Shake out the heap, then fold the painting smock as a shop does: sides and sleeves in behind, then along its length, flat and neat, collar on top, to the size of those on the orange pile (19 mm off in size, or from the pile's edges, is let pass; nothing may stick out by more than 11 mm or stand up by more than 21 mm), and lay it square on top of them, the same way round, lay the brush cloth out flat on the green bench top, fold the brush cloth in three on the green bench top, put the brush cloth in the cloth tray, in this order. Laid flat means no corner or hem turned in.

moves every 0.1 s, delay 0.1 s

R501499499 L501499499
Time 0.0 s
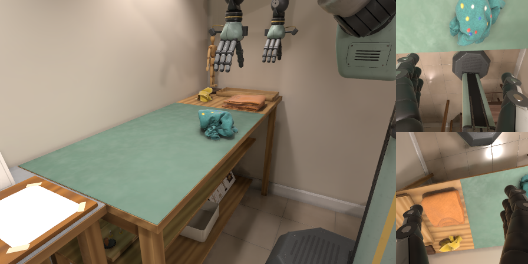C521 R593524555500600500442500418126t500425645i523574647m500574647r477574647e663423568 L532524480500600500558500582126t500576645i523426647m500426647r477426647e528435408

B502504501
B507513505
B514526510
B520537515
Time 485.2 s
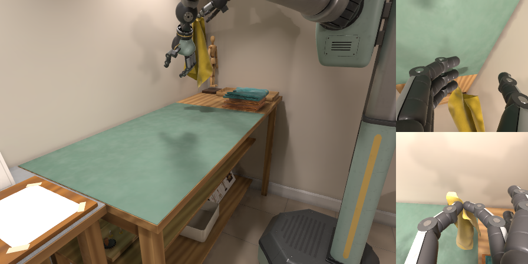C521 R504473587421553531536500593000t500493646i523578645m500509648r477578645e624432602 L483531507486588545411469533065t500570645i523487646m500487647r477487646e526465407

B491542511
B489550514
B487555515
B487557515
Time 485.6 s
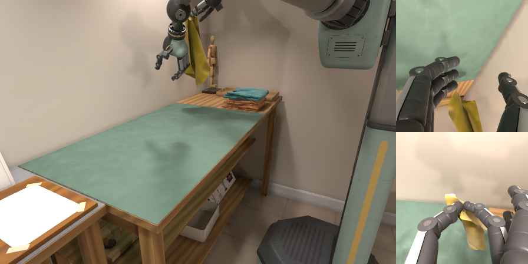C521 R494473565420553528533500595000t500493646i523578645m500509648r477578645e614432584 L476531484484588544410469530065t500570645i523487646m500487647r477487646e522465386

B487555515
B488553514
B489547513
B491539511
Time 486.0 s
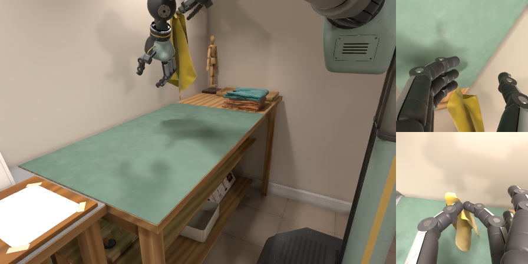C521 R481473533419553524528499596000t500493646i523578645m500509648r477578645e600432559 L466531452482588544409469526065t500570645i523487646m500487647r477487646e517465357

B494529508
B496518505
B498507502
hold
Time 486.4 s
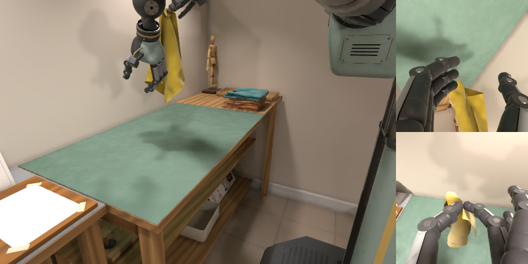C521 R474473515418553522526499597000t500493646i523578645m500509648r477578645e593433546 L462531434481588544408469524065t500570645i523487646m500487647r477487646e515465341

hold
hold
R500498495500499500500
hold
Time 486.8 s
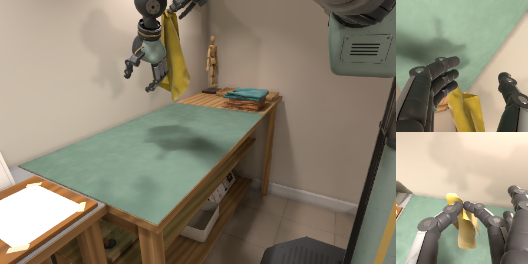C521 R475473517418553522526500597000t500493646i523578645m500509647r477578645e593433545 L463531435481588543408469524065t500570645i523487646m500487647r477487646e515465341

R502499499
hold
hold
hold
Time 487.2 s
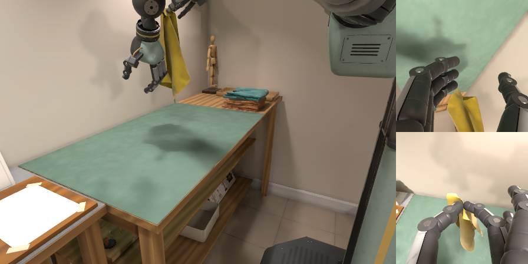C521 R474473516418553521525500597000t500493646i523578645m500509647r477578645e593433545 L462531434481588543408469524065t500570645i523487646m500487647r477487646e515465340

hold
hold
hold
hold
